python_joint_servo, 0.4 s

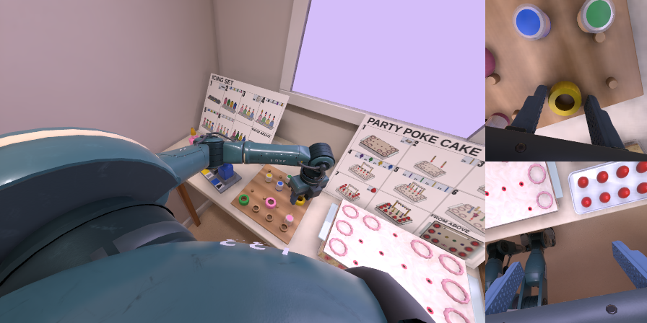R joints 96 87 -70 127 -73 110 -137, 300 -361 293, 0 0 -100, 0 -100 0, 110. L joints 57 22 -72 89 -120 93 -63, 460 75 25, 0 0 -100, 83 -56 0, 48. Torso joints 405. Base. Head 38 46. Camera 93 50 534, 55 43 -72, 62 -79 0
right.servo_j([1.679, 1.521, -1.223, 2.219, -1.278, 1.926, -2.389])
right.gripper.move(0.110)
left.servo_j([0.991, 0.392, -1.249, 1.558, -2.101, 1.627, -1.106])
left.gripper.move(0.048)
torso.move(0.405)
base.move(0.000, 0.000, 0.000)
head.move(0.664, 0.804)

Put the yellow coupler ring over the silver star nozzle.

left.servo_j([0.992, 0.393, -1.249, 1.559, -2.100, 1.628, -1.106])
left.gripper.move(0.033)
head.move(0.662, 0.804)
